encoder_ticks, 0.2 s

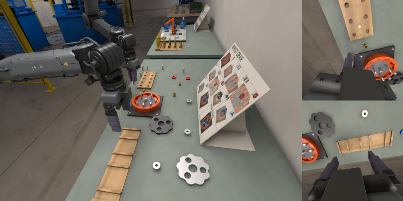R joints -24 13 -15 123 44 -98 -24, 270 -255 157, 0 0 -100, 0 -100 0, 94. L joints -27 20 -33 117 0 -83 102, 193 129 91, 0 1 -100, 90 -44 0, 11. Torso joints 680. Base. Camera 465 -614 506, -19 78 -59, 98 18 -7
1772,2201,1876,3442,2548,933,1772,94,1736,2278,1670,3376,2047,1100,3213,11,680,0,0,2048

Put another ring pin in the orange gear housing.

1772,2200,1877,3442,2548,933,1770,94,1821,2259,1573,3331,2075,1072,3260,0,680,0,0,2048
